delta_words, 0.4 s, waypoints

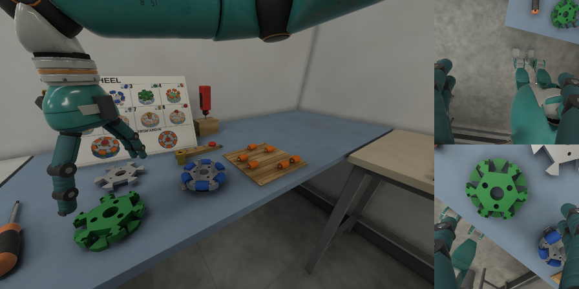R -193 158 214, 1 100 0, 18 0 98, 126, tips 0 -73 146, 12 74 147, -12 74 146. L -346 -184 -52, 0 100 0, 76 0 64, 126, tips 0 75 145, 12 -74 147, -12 -74 147. Base. Head -40 26. Camera 269, 0 43 90, 100 0 0

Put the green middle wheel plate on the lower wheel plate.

R left 19 down 4 near 14 cw 9t500498499i500500500m500500500 L right 0 B500499500
